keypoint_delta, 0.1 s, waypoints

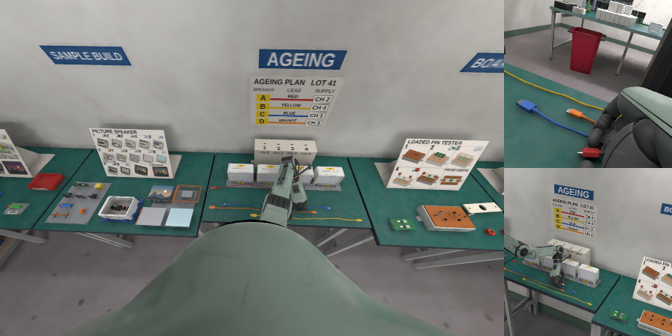R 296 896 398, 38 92 -2, 0 -2 -100, 10, tips 22 35 129, 24 77 130, 8 53 90, -13 48 80. Base. Camera 1676, 0 81 58, 100 0 0

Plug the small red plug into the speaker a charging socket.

R496502500501500504501500495t500500500i500500500m500500500r500500500 B500500500
